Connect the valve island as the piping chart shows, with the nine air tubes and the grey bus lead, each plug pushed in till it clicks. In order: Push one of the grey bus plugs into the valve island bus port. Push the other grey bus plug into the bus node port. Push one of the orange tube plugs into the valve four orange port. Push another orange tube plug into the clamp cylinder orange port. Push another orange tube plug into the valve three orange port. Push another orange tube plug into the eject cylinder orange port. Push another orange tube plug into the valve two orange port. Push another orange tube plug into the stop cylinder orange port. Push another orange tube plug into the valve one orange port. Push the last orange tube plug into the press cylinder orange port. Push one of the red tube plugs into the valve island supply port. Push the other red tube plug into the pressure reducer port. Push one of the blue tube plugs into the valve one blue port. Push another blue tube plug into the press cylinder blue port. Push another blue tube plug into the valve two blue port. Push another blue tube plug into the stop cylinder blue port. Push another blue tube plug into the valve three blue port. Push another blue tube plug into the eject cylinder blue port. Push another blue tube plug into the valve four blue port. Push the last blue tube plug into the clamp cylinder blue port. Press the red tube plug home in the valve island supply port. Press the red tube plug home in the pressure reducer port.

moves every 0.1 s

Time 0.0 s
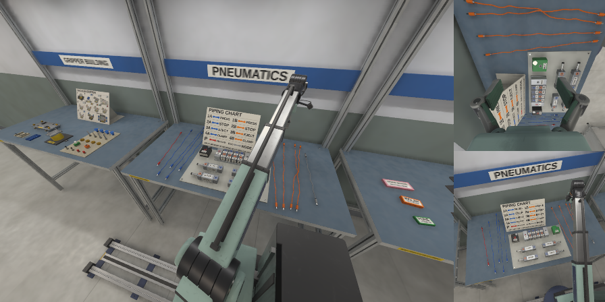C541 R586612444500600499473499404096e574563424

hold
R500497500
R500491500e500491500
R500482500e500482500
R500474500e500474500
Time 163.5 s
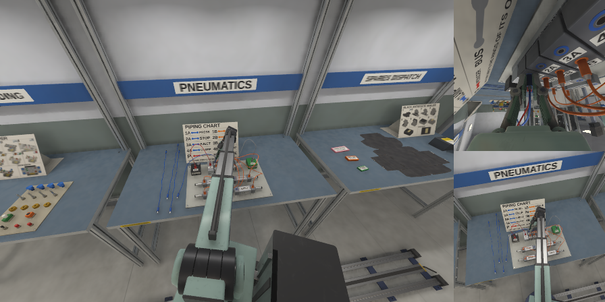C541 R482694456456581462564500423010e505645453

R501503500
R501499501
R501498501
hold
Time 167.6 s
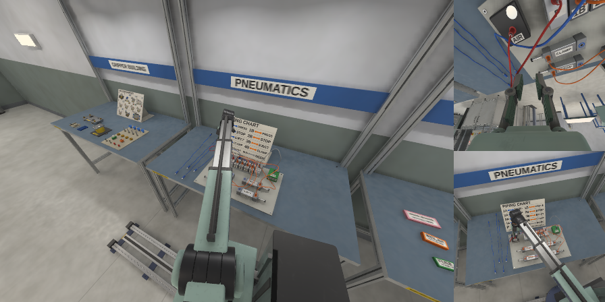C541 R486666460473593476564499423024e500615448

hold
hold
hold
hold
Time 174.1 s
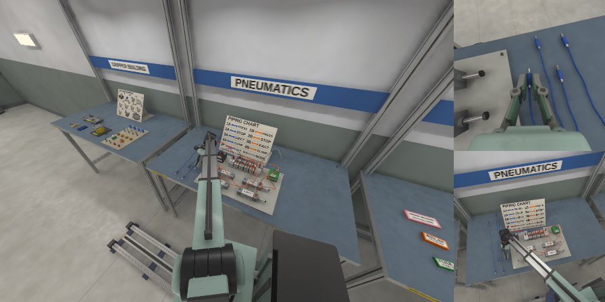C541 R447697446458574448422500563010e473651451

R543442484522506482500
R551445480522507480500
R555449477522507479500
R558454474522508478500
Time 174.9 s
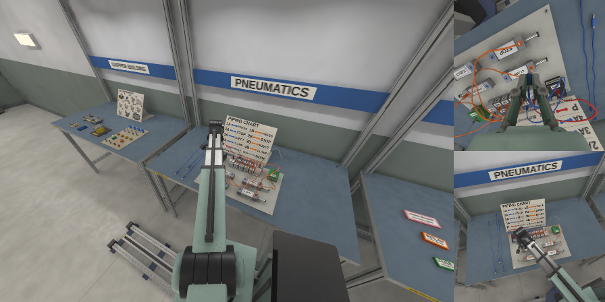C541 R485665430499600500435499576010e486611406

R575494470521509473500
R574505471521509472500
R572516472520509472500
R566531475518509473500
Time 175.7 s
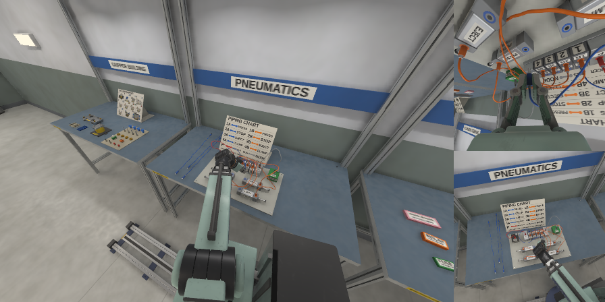C541 R527681414554578532450499586010e494635372

R505531498
R501517499
hold
hold
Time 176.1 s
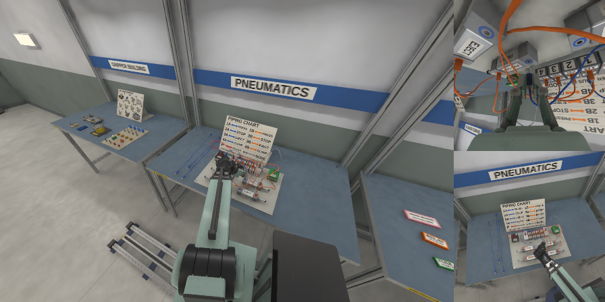C541 R528689413555577533450499586010e495641371

R500501500
hold
hold
hold
hold
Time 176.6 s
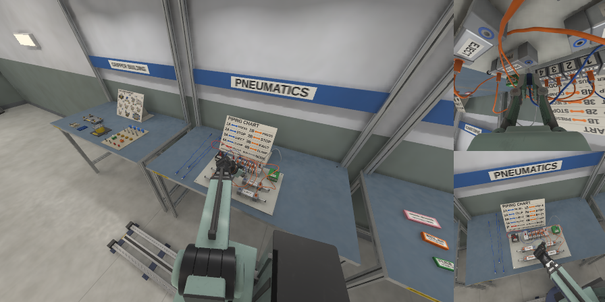C541 R528690413555577532450499586010e495642371

R500505499
R500510499
R500512499
R500511499
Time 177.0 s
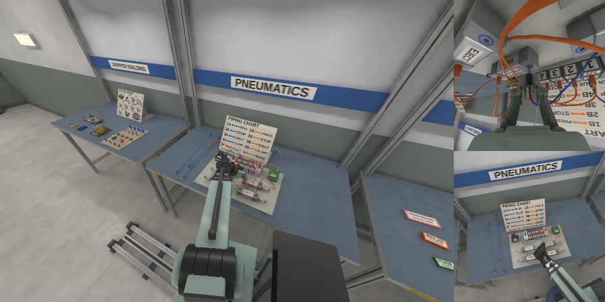C541 R528693413555577532450500586010e495644371

R499508499
R499507499
hold
R500504499
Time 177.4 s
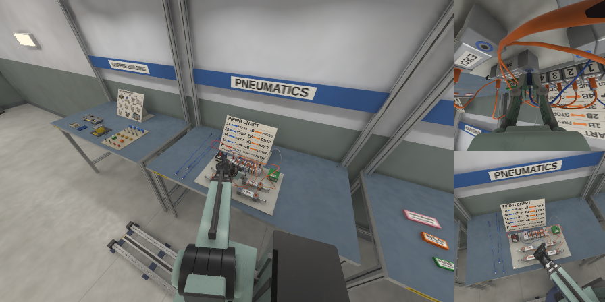C541 R528694413555577533449499586010e495646370

hold
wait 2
R499505499
R499508499
R499511499
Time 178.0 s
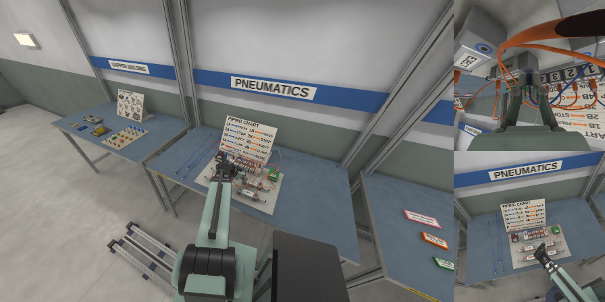C541 R528695413556576533449499586010e494646371

R499511499
R500510499
R500507499
R499503499
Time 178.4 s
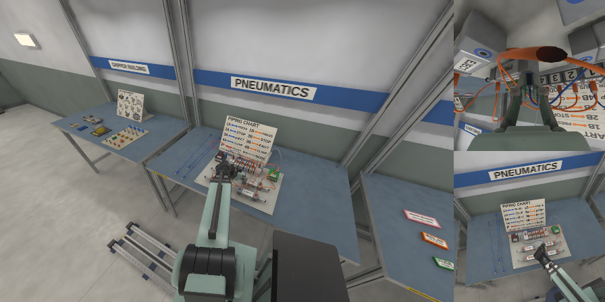C541 R528696413556576534449499586010e494648371

R499499499
hold
hold
hold
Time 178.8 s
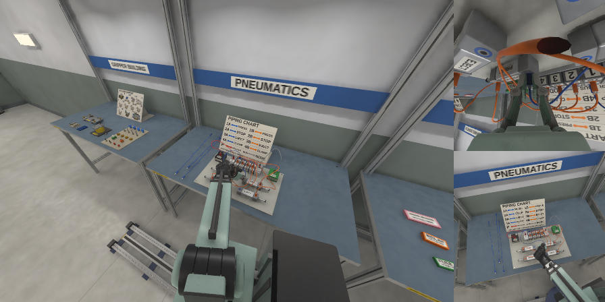C541 R528696413555577533450499586010e495647371

R499499499500501500514
hold
hold
hold
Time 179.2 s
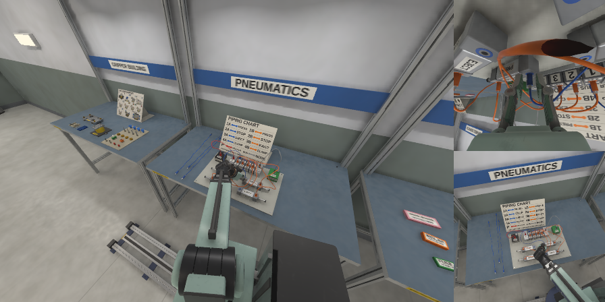C541 R528696413556577532450499587025e494647371

hold
hold
R497495498
R490485494
R481473496498495502500
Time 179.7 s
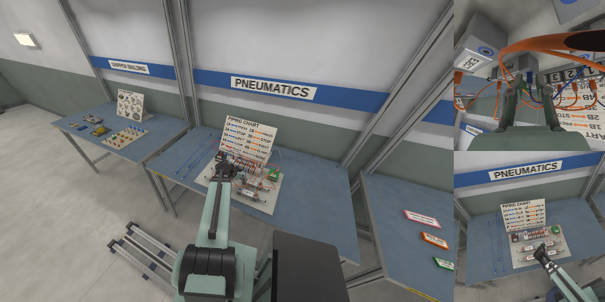C541 R527694412555577532450499587025e493645370

R474463504495486506500
R471460514492477510500
R471461522490471512500
R472464527489468512500
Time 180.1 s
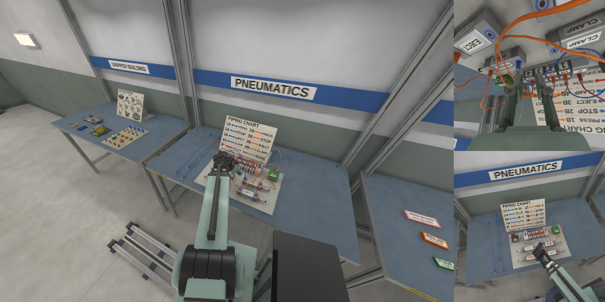C541 R517681415540584536433500574024e493632370

R473468530488466511500
R473472531487465509500
R472475532486465508500
R471478533486466507500
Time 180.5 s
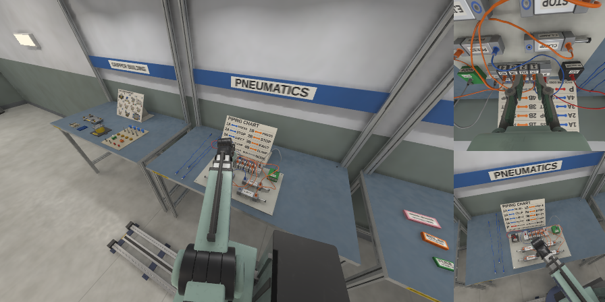C541 R508671425516593534409500542025e496620382

R471482534485466505500
R471485534485466503500
R470489535484466502500
R470492536484466500500
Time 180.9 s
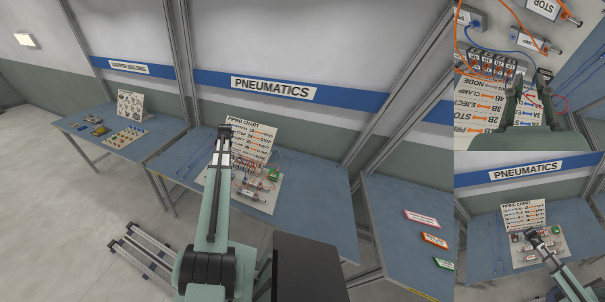C541 R498665437501598519400500502024e495612401

R469494536484466499500
R469496537485466497500
R471499537485466496500
R473502538486466494500
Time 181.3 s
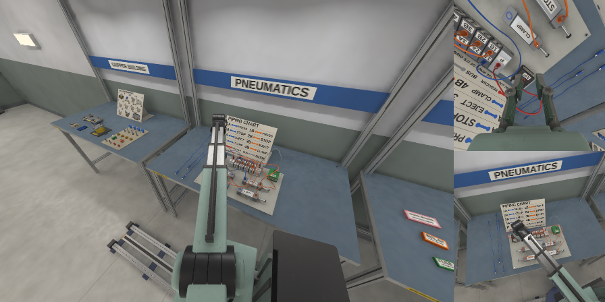C541 R487663450499600500407500462024e487609425

R474504539487466493500
R476505540488467491500
R478507541489467490500
R482510542490466489500
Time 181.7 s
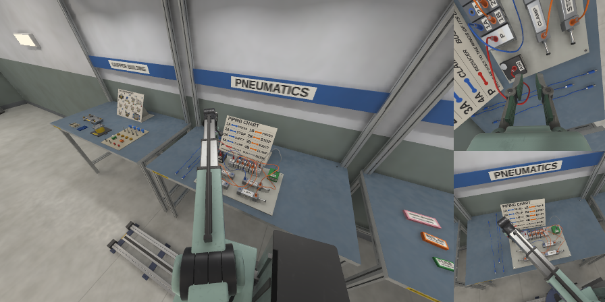C541 R479665463512598487430499429024e474611446

R486513542491466488500
R489515543492466487500
R492517544494466486500
R494519544496466486500
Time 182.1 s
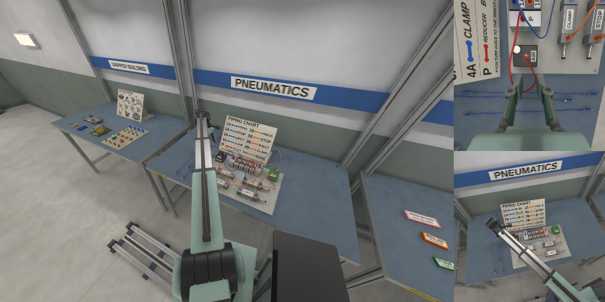C541 R475670478532594486464499407024e460618461

R496520545497466485500
R496520545499466485500
R497520546500465485500
R497520547502465486500
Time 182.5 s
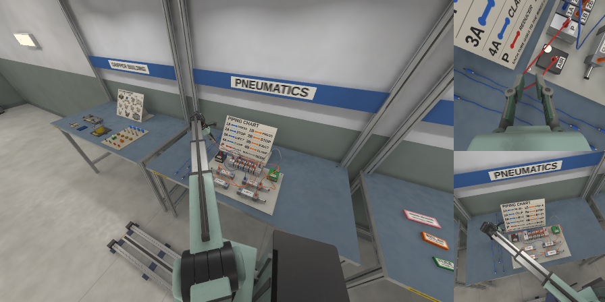C541 R474677494551586500503498400023e450628468

R497520547504465486500
R496521549506465487500
R496521549507464488500
R494521552509463489500
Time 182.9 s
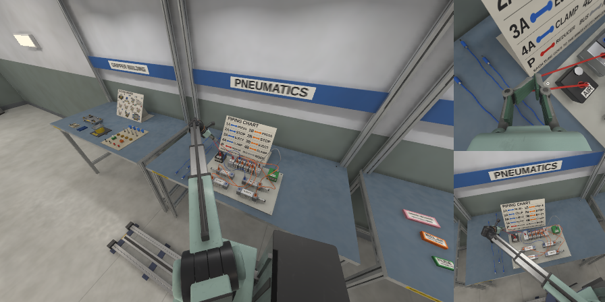C540 R476684507561576524541496409018e446640469

R490523557512462490500
R486523561514463492497
R496501499499505502500 B500500500
R492494493498514506508
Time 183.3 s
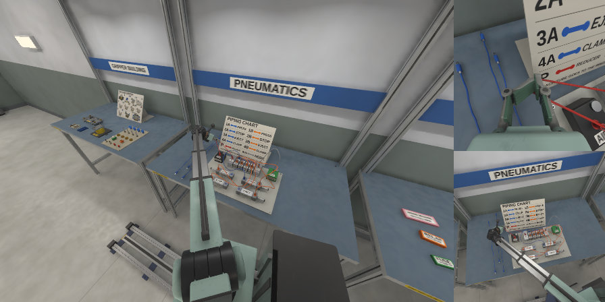C540 R479690515560567543565491424017e449649467

hold
R494499503500505503506
hold
R497501505
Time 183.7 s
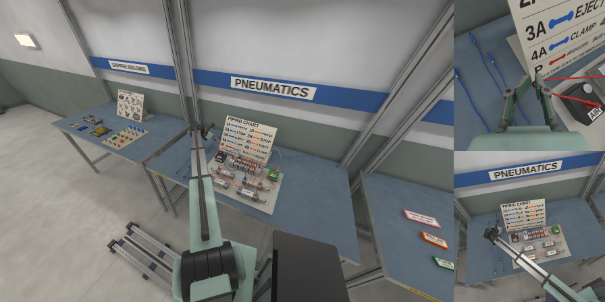C541 R478687510562571532553491416021e448645467

R497501503501500502509
R498500502502500502490
R499500501502500502490
R500500500502499501509
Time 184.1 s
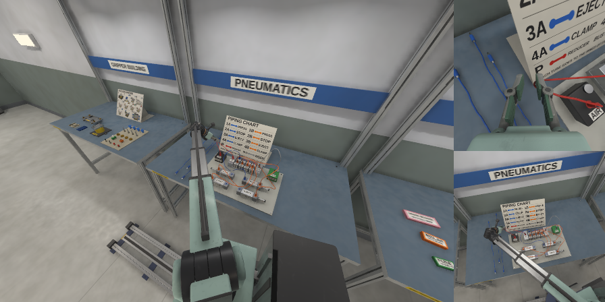C541 R478688510562572532553492415024e448645466

R500500500501499501490
R499501501501499501509
R500501500
hold
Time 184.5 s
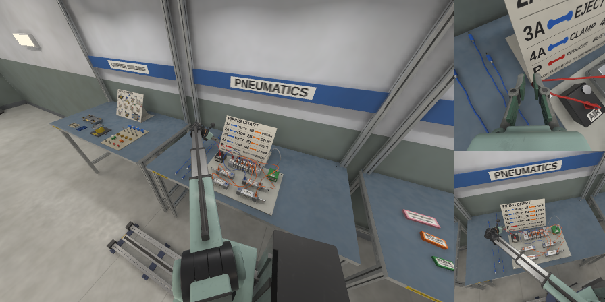C541 R479688509562572532553492416017e449645466

hold
hold
R501499495505502503500
R503497490507503505500
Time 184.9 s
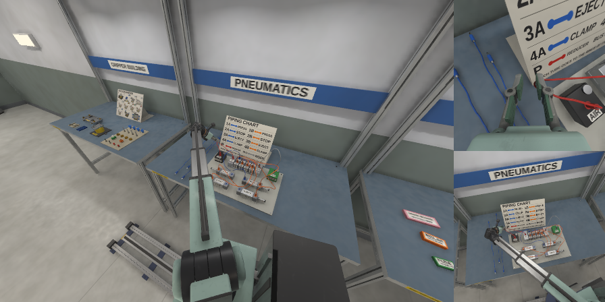C541 R479688509561572533553493416024e449645465

R505495482507505505500
R506492478504507503500
R501488478502509502500
R496482481500510501500
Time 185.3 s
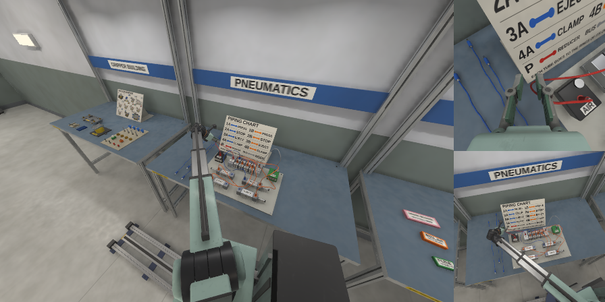C541 R480685502561572533547501412024e451642458

R491478486500511500500
R488476489500512500500
R487476492500512500500
R487476494500511500500
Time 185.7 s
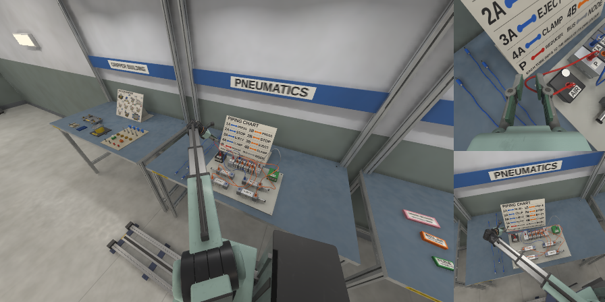C541 R477677498564572525535501406024e446635458

R488478495499510500500
R491483495499508500500
R494489497
R498494498500503500500
